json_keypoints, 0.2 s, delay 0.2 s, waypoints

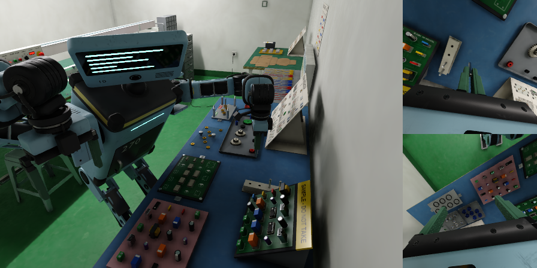R 378 -394 345, 0 0 -100, 0 100 0, 110. L 543 201 159, 1 0 -100, -48 88 0, 6. Base. Camera 843 -562 682, -51 69 -51, 81 58 -2
{"right": {"points": [378.1, -394.4, 465.3, 378.4, -459.5, 345.3, 378.4, -329.5, 345.2]}, "left": {"points": [541.7, 200.5, 278.8, 536.2, 212.5, 158.8, 549.0, 189.3, 158.8]}, "base": [0.0, 0.0, 0.000]}

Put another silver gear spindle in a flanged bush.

{"right": {"points": [378.2, -394.9, 465.1, 378.4, -459.9, 345.1, 378.4, -329.9, 345.0]}, "left": {"points": [447.7, 312.9, 277.1, 440.3, 320.3, 157.1, 454.4, 306.1, 157.0]}}
